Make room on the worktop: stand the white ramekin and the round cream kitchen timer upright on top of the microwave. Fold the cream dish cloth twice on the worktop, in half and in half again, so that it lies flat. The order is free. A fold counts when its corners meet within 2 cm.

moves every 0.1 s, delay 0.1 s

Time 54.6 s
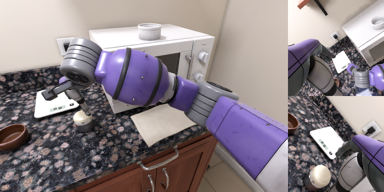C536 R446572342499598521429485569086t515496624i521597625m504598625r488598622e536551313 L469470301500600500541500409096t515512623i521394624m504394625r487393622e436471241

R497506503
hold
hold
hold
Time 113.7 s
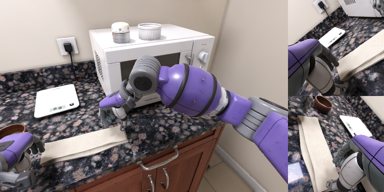C536 R474586332501600500410501543040t515519624i521574626m504574625r488575621e566559307 L427588303493597524527525407044t515483624i521423625m504424626r487423622e381549217

L500497500
hold
hold
hold
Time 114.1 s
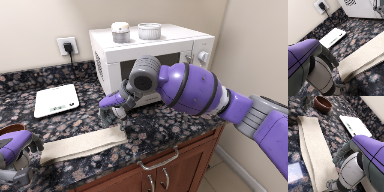C536 R474586332501600500410501543040t515519624i521574626m504574625r488575621e566558308 L427587303493597524527525407044t515483624i521423625m504424626r487423622e381548217

L497498498499501500500
L492496496499502500500
L488492493499504500500
L486490491498506500500
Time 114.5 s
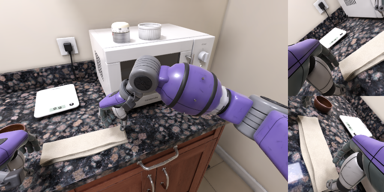C536 R474586332501600500410501543040t515519624i521574626m504574625r488575621e566558308 L425585301494597523524524406044t515483624i521423625m504424626r487423622e380546213

L481488489498507499500
R500500500500501500500t500498500i500501500m500501500r500502500 L477486487497508499500
R497498499500502500500 L475485485497509500500
R494497498501503500500t500499500i500501500m500501500 L473485484497510500500
